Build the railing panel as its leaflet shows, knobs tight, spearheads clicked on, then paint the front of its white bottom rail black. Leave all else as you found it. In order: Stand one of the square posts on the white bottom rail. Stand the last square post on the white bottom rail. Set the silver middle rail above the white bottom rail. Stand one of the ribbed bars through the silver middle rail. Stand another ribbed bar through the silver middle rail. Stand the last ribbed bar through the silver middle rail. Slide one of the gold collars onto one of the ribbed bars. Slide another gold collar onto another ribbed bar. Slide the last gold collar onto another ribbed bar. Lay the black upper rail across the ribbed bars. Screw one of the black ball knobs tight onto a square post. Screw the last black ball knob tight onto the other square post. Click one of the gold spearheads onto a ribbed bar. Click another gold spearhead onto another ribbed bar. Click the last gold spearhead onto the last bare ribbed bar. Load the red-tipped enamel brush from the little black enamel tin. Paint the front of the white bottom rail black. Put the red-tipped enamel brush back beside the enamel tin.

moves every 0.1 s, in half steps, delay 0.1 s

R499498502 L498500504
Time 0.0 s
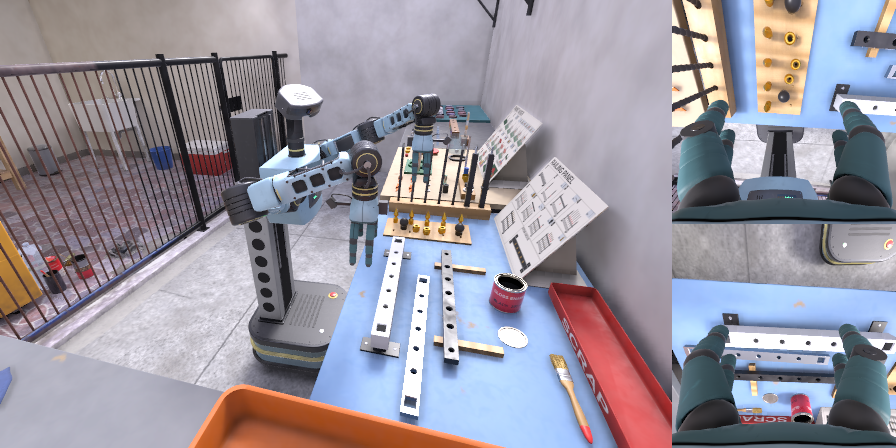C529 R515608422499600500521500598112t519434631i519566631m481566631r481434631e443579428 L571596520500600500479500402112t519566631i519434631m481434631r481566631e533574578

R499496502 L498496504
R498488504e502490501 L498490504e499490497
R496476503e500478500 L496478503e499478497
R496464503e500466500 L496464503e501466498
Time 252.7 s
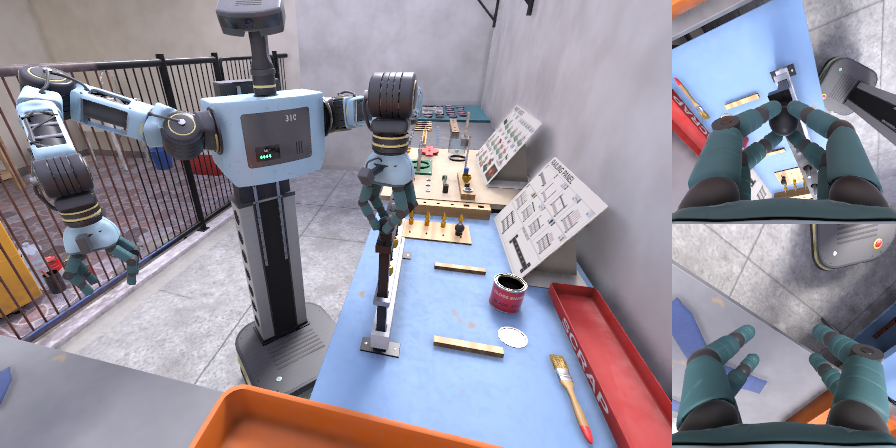C529 R383599384500600501593499536059t519462631i519537631m481537631r481463631e343516443 L522572385500600500426500567005t519511630i519490630m481491629r481512630e538532459

L499506502500650500500
L499506502500610500500m500499501
L501506503500566500500
L501506503m500498501
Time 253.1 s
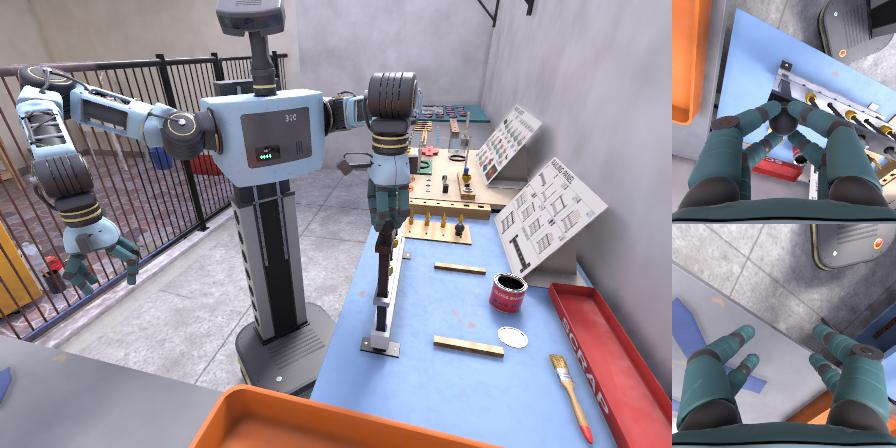C529 R383599384500600501593499536059t519462631i519537631m481537631r481463631e343516443 L522572385500600500494500600006t519511630i519489630m481491629r481512631e538532459

Lt500499500
hold
hold
Lm500498501
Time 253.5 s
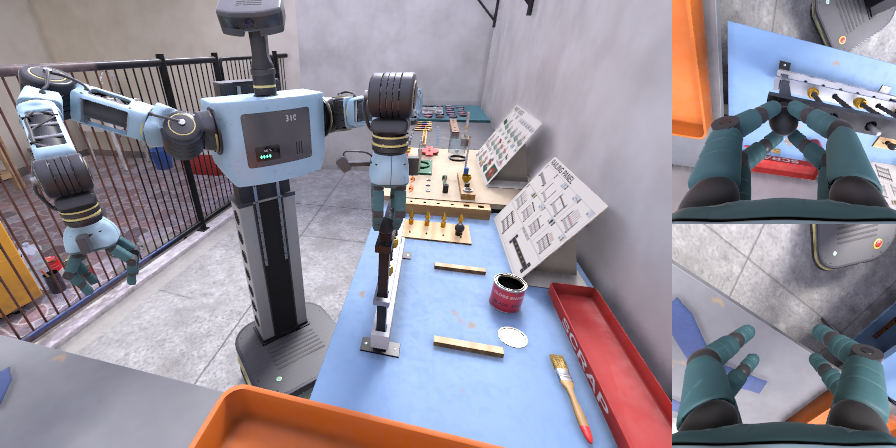C529 R383599384500600501593499536059t519462631i519537631m481537631r481463631e343516443 L522572385500600500507500600006t519511631i519489630m481492629r481512631e538532459

Lt499500500m500499500
Lt500501500i500499500r500501500
Lt500504500i500496500m500496500r500504500
Lt500506500i500494500m500494501r500506500
Lt500511500i500488501m500486502r500510500
Lt500510500i500488501m500484502r500507500
Lt500505501m500485502
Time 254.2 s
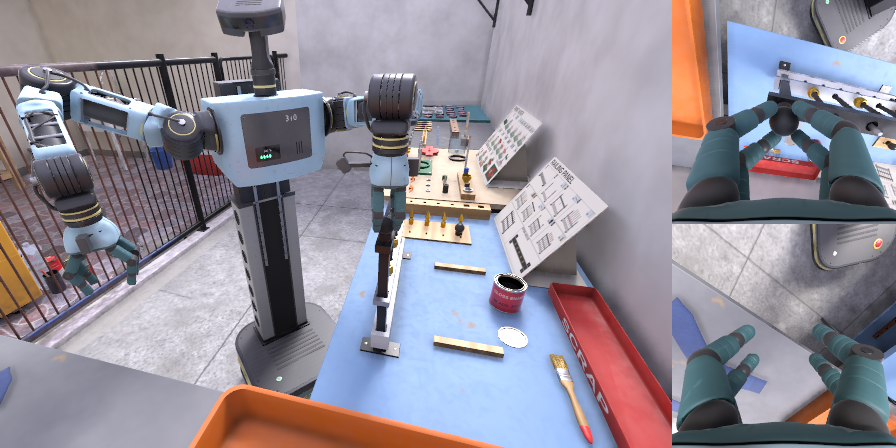C529 R383599384500600501593499536059t519462631i519537631m481537631r481463631e343516443 L522572385500600500507500600014t519516631i519486630m481490629r481516631e538533459

L500498504500492500500i500498500m500495501
L500498504500454500500t500499500i500501500m500500501
L501500503500408500500m500503500
L501500503500372500500
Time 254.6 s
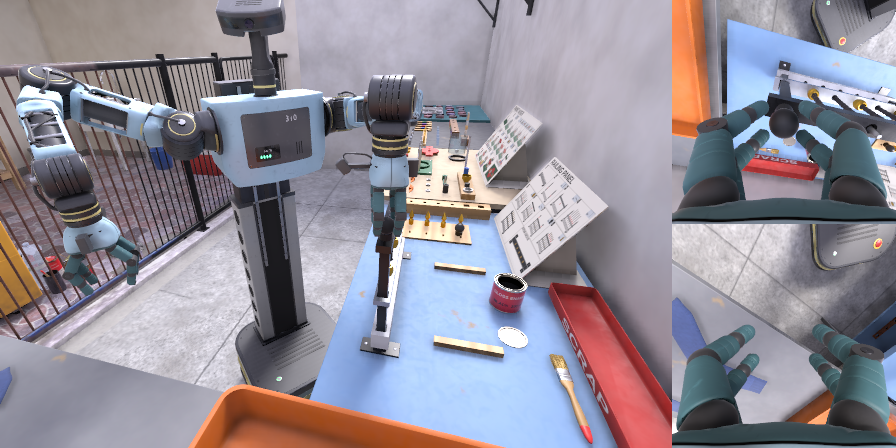C529 R383599384500600501593499536059t519462631i519537631m481537631r481463631e343516443 L522573385500600500501500600030t519523631i519477631m481476631r481522631e538533459

L501500503500354500500
L500498504500348500500
L500498504500346500500
L500498504500346500500
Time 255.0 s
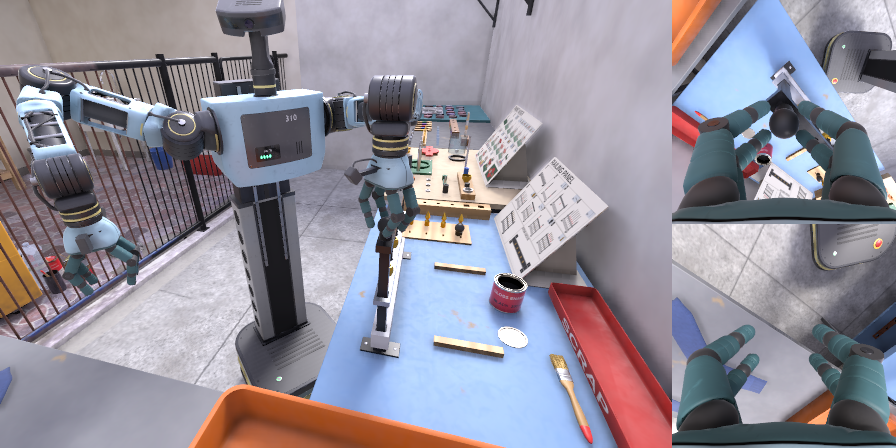C529 R383599384500600501593499536059t519462631i519537631m481537631r481463631e343516443 L522573385500600500435500576028t519522631i519478631m481478631r481522631e538532459

L501500503500344500500
L501500503500344500500
L501500503500344500500
L500498504500344500500
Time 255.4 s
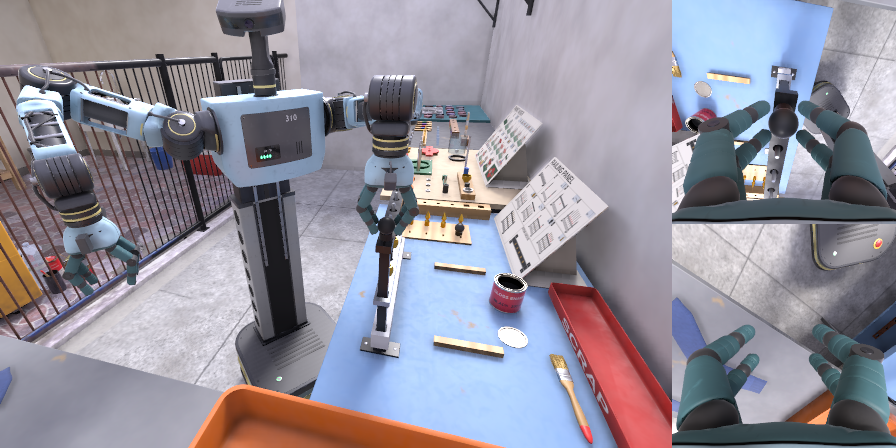C529 R383599384500600501593499536059t519462631i519537631m481537631r481463631e343516443 L522573385500600501400500504028t519522631i519478631m481478631r481522631e538532459

L500498504500344500500
L500498504500344500500
L500500504500346500500
L501500503500346500500
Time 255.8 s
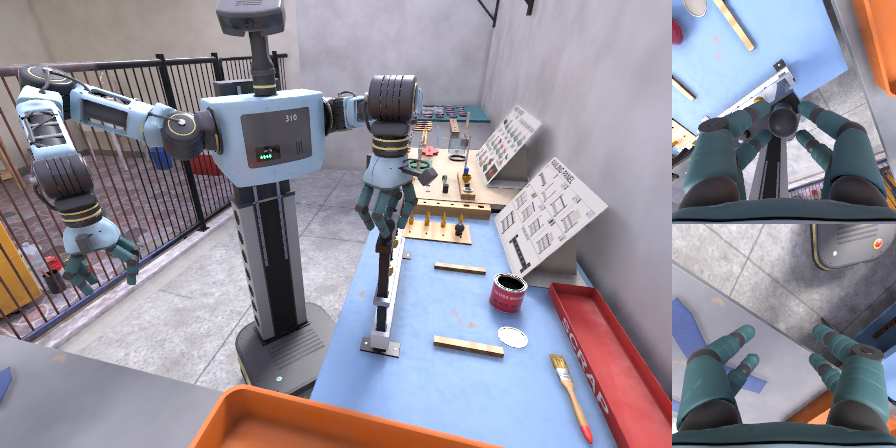C529 R383599384500600501593499536059t519462631i519537631m481537631r481463631e343516443 L522573385499600500430500428028t519522631i519478631m481478631r481522631e538532459

L501500503500344500500
L501498503500344500500
L500498504500344500500
L500498504500344500500
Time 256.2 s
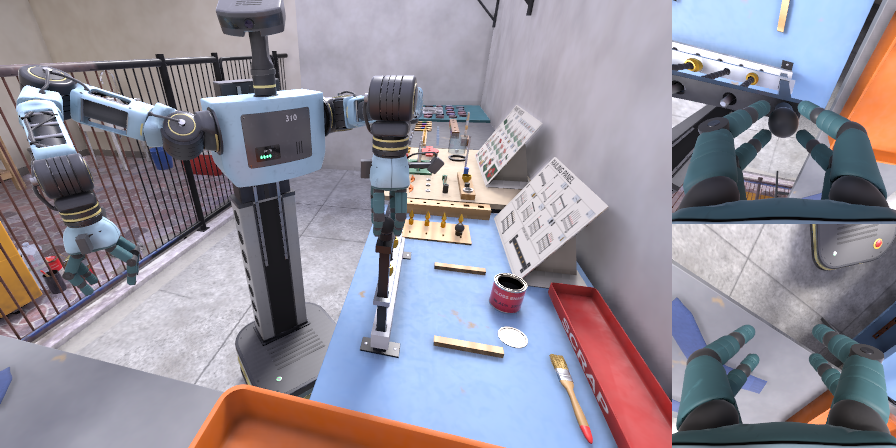C529 R383599384500600501593499536059t519462631i519537631m481537631r481463631e343516443 L522573385500600500506500400028t519522631i519478631m481478631r481522631e538532459

L500498504500344500500
L501498503502344501500
L501500503502344501500e493492501
L503500504502344501500
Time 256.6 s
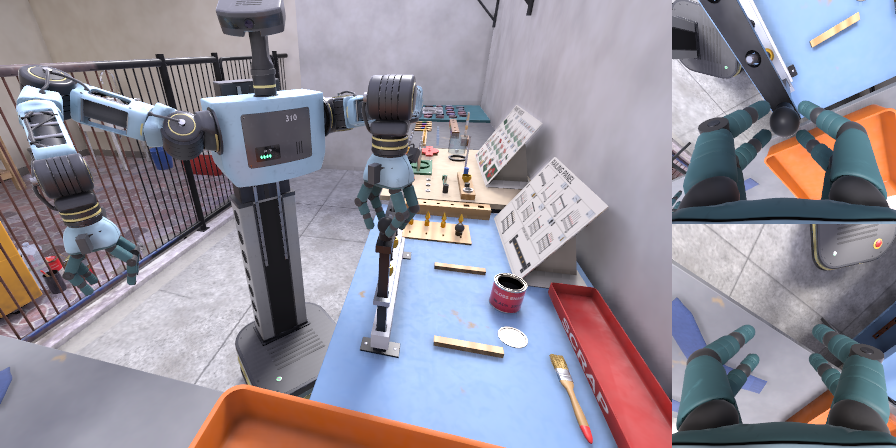C529 R383599384500600501593499536059t519462631i519537631m481537631r481463631e343516443 L522573385500600500578500438028t519522631i519478631m481478631r481522631e538531459

L500500504500344500500
L500498504500346500500
L500498504500352500500
L501498503500392500500
